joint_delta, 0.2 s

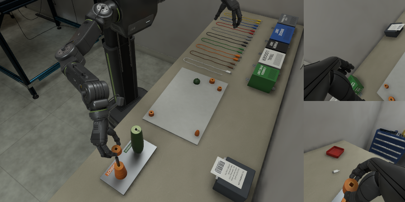R joints 68 66 -52 64 54 -61 71, 622 -592 202, 43 21 -88, 43 -90 -1, 27, tips 12 18 104, 20 57 105, 5 58 105, -9 36 47, -18 35 42. L joints 134 31 -112 93 95 -71 60, 565 107 371, 0 0 -100, -100 0 0, 81, tips 13 10 103, 18 -89 104, 3 -90 105, -11 -90 102, -24 -88 86. Torso joints 732. Base. Camera 951 -752 828, -47 47 -75, 71 70 0

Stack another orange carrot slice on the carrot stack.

R488497497487490518505485t502514497i499493498m500493498r500500500l500500500 B500500500
